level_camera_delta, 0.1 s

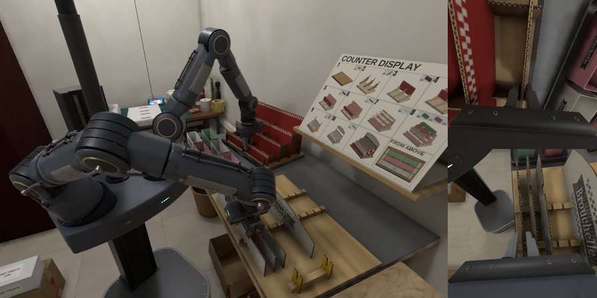R 31 512 499, -17 89 43, 93 0 37, 15. L 99 530 1000, 0 100 0, -86 0 -51, 15. Base. Camera 585, -2 47 88, 100 4 0

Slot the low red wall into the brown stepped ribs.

R500518499500500500500 L500500500500500500502 B500500500
